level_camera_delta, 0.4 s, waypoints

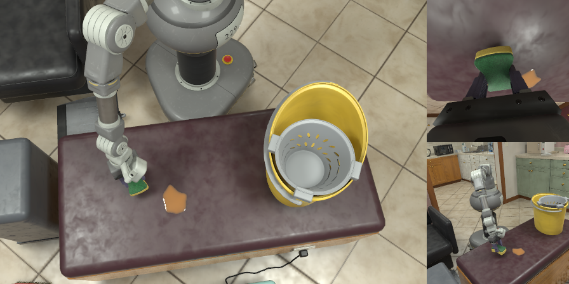R -258 1314 338, 12 97 -23, 90 0 44, 47. Camera 1368, 0 94 34, 100 0 0

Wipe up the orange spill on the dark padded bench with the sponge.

R525501469500539500498
